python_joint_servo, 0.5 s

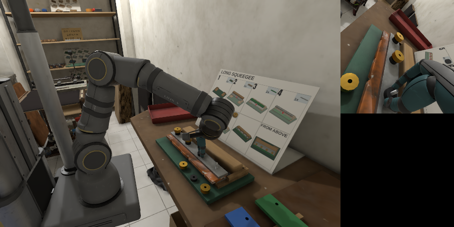R joints -14 15 -48 106 46 84 -124, 402 -68 915, 0 2 -100, 23 97 2, 8, tips 12 24 105, 13 54 106, 5 36 63. Torso joints 434. Base. Camera 176 -522 1280, 24 88 -40, 96 -29 -5
arm.servo_j([-0.251, 0.258, -0.836, 1.842, 0.809, 1.468, -2.165])
arm.gripper.move(0.008)
arm.move_thumb(0.012, 0.024, 0.105)
arm.move_index(0.013, 0.054, 0.106)
arm.move_middle(0.005, 0.036, 0.063)
torso.move(0.434)
base.move(0.000, 0.000, 0.000)

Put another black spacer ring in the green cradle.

arm.servo_j([-0.256, 0.239, -0.838, 1.815, 0.793, 1.494, -2.132])
arm.gripper.move(0.000)
arm.move_thumb(0.013, 0.036, 0.101)
arm.move_index(0.015, 0.041, 0.102)
arm.move_middle(0.005, 0.036, 0.060)
